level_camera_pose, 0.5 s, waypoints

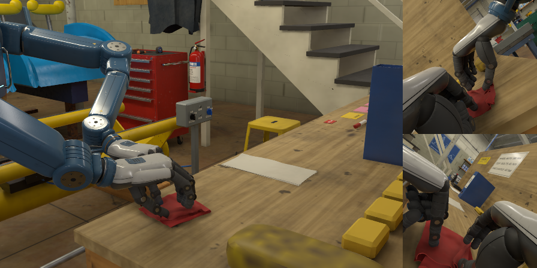R -75 449 936, 43 87 24, 77 -50 40, 32, tips 21 40 176, 30 93 178, 6 93 178, -18 94 173, -39 97 155. L -131 474 1023, 43 84 -32, -69 54 48, 0, tips 30 -63 114, 31 -92 183, 9 -62 106, -14 -57 94, -31 -55 85. Camera 1345, 0 28 96, 100 1 0
R481612484543587524577450540032t500500500i500500500m500500500r500500500l500500500 L467619506543584468431554548000t500500500i500500500m500500500r500500500l500500500

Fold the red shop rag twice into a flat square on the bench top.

R481612484544586524576450540036t498495501 L467619506536590474427544552000i500510498
